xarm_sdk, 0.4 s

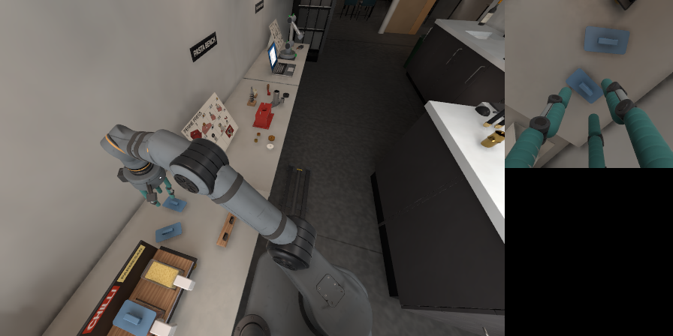R 215 614 194, 0 12 -99, -100 6 0, 50. Base. Camera 12 189 779, 59 18 -79, 29 -96 0
arm.set_servo_cartesian([214.9, 613.8, 193.6, 179.7, 6.9, -93.2])
arm.set_gripper_position(329)
base.move(0.0, 0.0, 0.0)

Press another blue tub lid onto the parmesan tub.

arm.set_servo_cartesian([262.7, 652.0, 117.8, 180.1, 9.6, -94.1])
base.move(0.1, 0.0, 0.0)
